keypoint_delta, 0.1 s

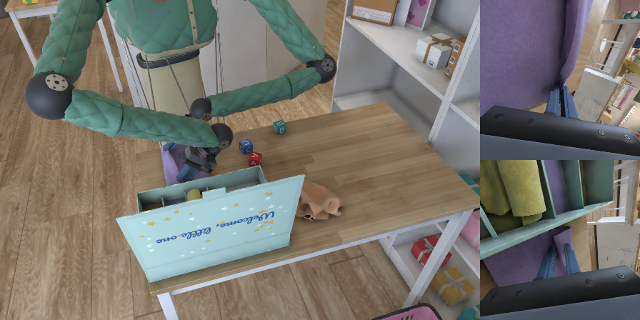R -237 928 904, -66 73 -18, -70 -69 -20, 18. L -317 938 1077, -70 68 -20, -66 -73 -18, 5. Base. Camera 962, -3 68 73, 100 4 0

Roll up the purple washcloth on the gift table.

R494488498517511506513516504 L501500500502503501496497499 B500500500
